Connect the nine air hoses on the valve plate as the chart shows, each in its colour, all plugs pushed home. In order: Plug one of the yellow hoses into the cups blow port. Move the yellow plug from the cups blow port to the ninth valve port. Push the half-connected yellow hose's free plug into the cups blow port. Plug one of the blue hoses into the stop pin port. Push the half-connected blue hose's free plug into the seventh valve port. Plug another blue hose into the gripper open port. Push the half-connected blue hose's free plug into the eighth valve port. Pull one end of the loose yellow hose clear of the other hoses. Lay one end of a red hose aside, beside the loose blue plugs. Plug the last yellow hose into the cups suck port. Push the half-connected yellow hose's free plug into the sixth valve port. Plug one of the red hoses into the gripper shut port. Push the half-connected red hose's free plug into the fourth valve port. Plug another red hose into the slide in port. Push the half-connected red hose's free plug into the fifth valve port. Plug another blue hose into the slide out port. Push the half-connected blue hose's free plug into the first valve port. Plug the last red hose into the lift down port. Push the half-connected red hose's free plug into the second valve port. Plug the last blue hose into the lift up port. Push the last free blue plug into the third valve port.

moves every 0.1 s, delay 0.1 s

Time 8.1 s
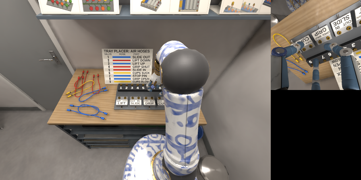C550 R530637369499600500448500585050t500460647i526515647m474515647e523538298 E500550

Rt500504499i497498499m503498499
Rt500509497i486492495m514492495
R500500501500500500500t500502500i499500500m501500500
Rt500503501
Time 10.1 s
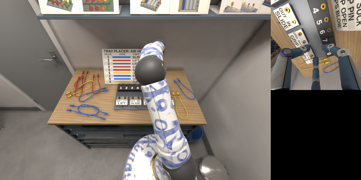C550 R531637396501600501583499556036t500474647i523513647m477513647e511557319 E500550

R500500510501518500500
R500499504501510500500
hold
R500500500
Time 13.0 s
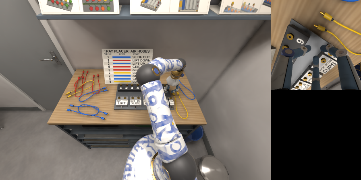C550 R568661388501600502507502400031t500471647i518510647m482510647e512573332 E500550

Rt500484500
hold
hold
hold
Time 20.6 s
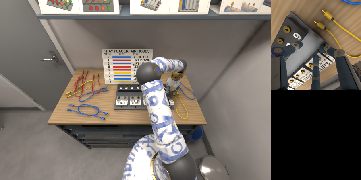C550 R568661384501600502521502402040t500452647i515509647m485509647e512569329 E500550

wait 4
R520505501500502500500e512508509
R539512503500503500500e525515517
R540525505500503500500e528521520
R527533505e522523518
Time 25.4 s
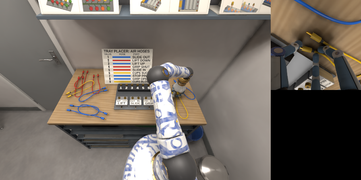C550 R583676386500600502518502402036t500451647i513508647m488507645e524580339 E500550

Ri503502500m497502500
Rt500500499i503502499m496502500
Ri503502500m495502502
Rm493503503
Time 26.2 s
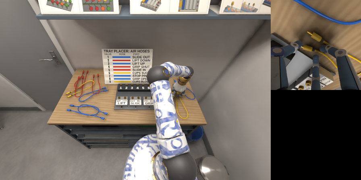C550 R583673386500600503518503402043t500451646i518510647m482509647e524578338 E500550

Rm495503501
Rm500502500
Rm503503499
R497498500t500503500i502501500m501501499
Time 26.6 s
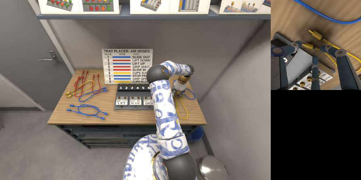C550 R583672386500600503518502402045t500451646i518510647m480511647e523578337 E500550

R486491499t500508500
R473482498t500512500
R466476497t500512500
R468477496t500512500
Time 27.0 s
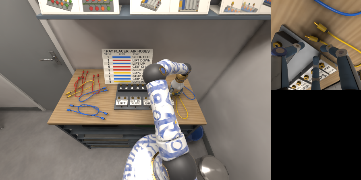C550 R574665386501600503518503402039t500462646i519511647m480511646e517572333 E500550

R480486497499499500500t500511500
R493495499t500511500
R500499501t500506498i490494496m510494496
Rt500501500i501500500m500501500
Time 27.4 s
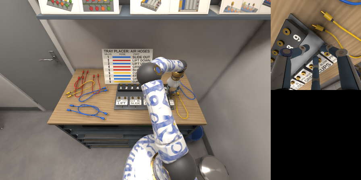C550 R568662385501600502518502402029t500475646i518511646m481510646e513570330 E500550

Rt500486501i497498501m504498501
Rt500476502i500500502
Rm502499501
Rt500488500
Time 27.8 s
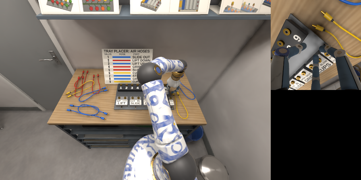C550 R568662385501600502518502402038t500455647i516509647m485509647e513570330 E500550

Rt500496499
hold
hold
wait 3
R519506502500494500500
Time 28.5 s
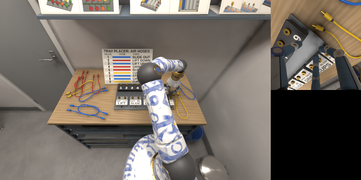C550 R569662385501600502518502402040t500451646i515509647m485509647e513570330 E500550

R536515505500488500500e526514516
R537526505500489500500
R525532503500494500500
R513522501
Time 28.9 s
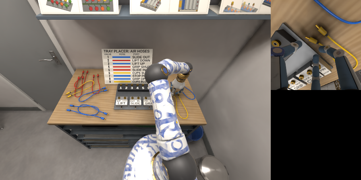C550 R581671387500600501531501405040t500451646i515509647m485509647e523577337 E500550

R505508500501499500500
hold
R500500499
hold
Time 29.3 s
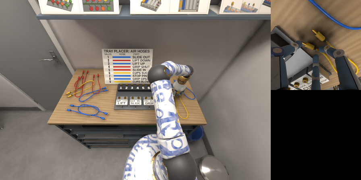C550 R583673387500600502532502405040t500451646i515509647m485509647e525578338 E500550

R501504499
R500508498
R500508498500501500500
R500505499
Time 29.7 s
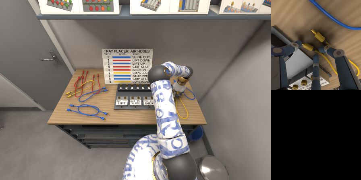C550 R583676387500600502532502405040t500451646i515509647m486509647e525579338 E500550

R500503500m499499500
R500501500t500502501m498499500
Rt500504501m497498500
Rt500505501m496498500
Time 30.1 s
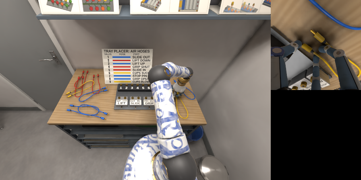C550 R583676387500600503532503405040t500451647i515509647m486509646e525579338 E500550

Rt500505500m496498500
Rm495499501
Rt500503499
Rt500501499m495500502
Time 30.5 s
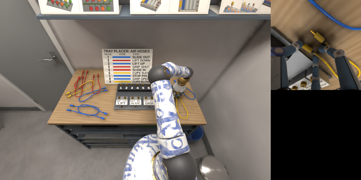C550 R583676387500600503532503405038t500454647i515509647m485508646e525579338 E500550

Rt500499498i497498500m503497500
Rt500496498m503498500
Rt500495499i497498500
Rt500494501i497498500
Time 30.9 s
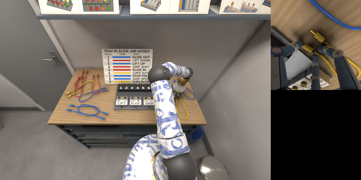C550 R583676387500600503532502405036t500451645i512507647m487506647e525579338 E500550

Rt500498502i497498500m501499500
Rt500503502i497498500
Rt500503502i496498499m501499500
Rt500504502m501499500
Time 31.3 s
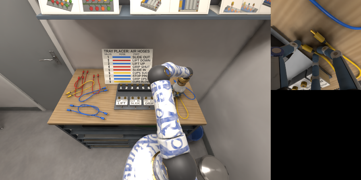C550 R583676387500600502531502405033t500451647i509505647m488506647e525579338 E500550

Rt500502500
Rt500501499
Rt500500499
Rt500499499
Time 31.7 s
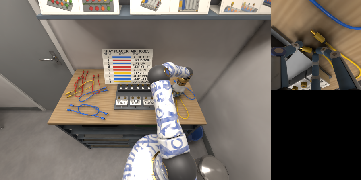C550 R583676387500600502531502405030t500452647i507504646m488505647e525579338 E500550

hold
hold
hold
Ri503502500m497502500
Rm497503500
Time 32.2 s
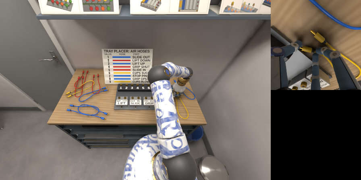C550 R583676387500600502531502405030t500451646i507504646m488505647e525579338 E500550

hold
Ri503502500m498503500
Ri503502500m498503500
Ri503502500m497502500
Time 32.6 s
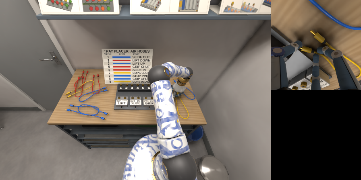C550 R583676387500600502531502405035t500451646i511506646m487508646e525579338 E500550

Ri503502499
Ri503502500m496500499
Ri504502500m495499499
Ri505502501m494498500
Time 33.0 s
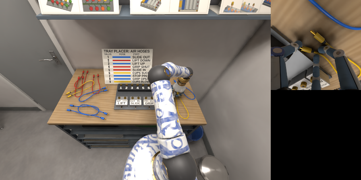C550 R583676387500600502531502405038t500451646i514508646m486509645e525579338 E500550

Rm491499502
Rm491500502
R499498500m491500502
R497490499m491501502
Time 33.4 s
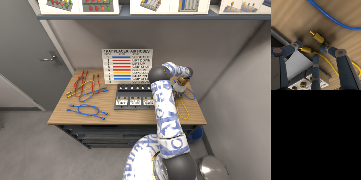C550 R583676387500600502532502405042t500451646i518510646m484509645e525579338 E500550

R495483499
R495486499m495501502
Rm497501502
Rm499501501
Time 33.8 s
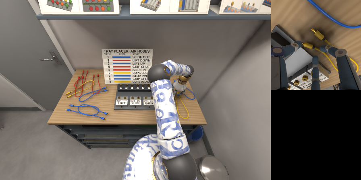C550 R582671386500600503532502405045t500451646i518510646m480510646e524576337 E500550

Rm501502501
R499498500m502502500
R498485499m503502500
R498474499m502500500
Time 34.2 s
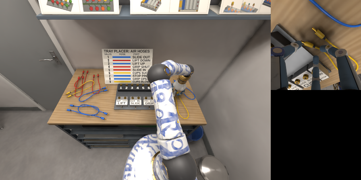C550 R582670386500600502532502405045t500451646i518510646m482512647e523575336 E500550

R498479499m500499499
hold
hold
Rm499499500
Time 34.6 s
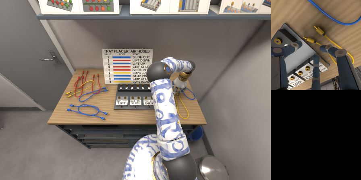C550 R581664386500600502531502405044t500451646i518510646m483511646e523572334 E500550

R499499500500501500500t500503500i502502500m498500500
R492500501500510500500t500508500
R485501501500518500500t500512500
R487501500500514500500t500512500
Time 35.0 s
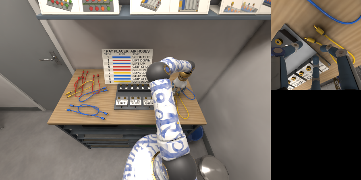C550 R579664386500600502522502403043t500456646i520511646m481511646e520572334 E500550

Rt500512500
Rt500512500
Rt500511500
R500500500t500507497i489493495m510494495
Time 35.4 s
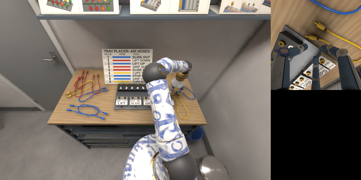C550 R577664386501600502514502401034t500471647i520512647m481511646e519572334 E500550

Rt500489500i495497500m504497500
Rt500476501m503498501
hold
hold
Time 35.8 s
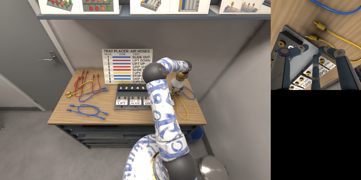C550 R577664386500600502514502401034t500459647i515509646m485508646e519572334 E500550

hold
hold
hold
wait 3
R518504500
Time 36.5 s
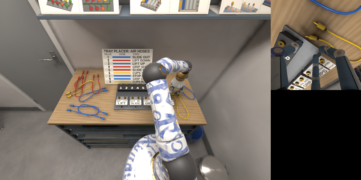C550 R577664386501600502514502401040t500452647i515509646m485508647e519572334 E500550

R534510500e522512511
R537520499e524519514
R529525500e521519512
R516518500e513511506
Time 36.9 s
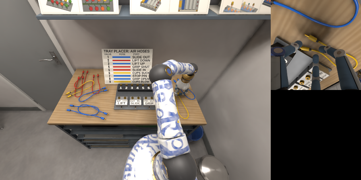C550 R590671386500600502514502401040t500451647i515509646m485508647e528579339 E500550

hold
hold
R500499499
R501500500
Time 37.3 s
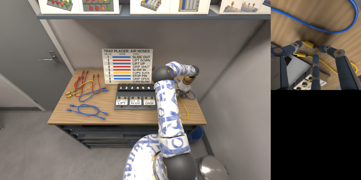C550 R592673386500600502514502401040t500451647i515509646m485508647e530580339 E500550

R501505501
R501509501500499500500
R502509501
R501506500
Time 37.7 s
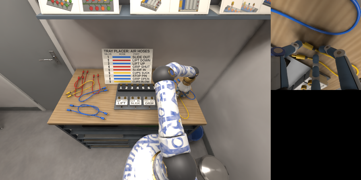C550 R592676386500600502515502401040t500451647i515509646m485508647e531581340 E500550

Rt500500499
Rt500501499
Rt500503499
R500500500
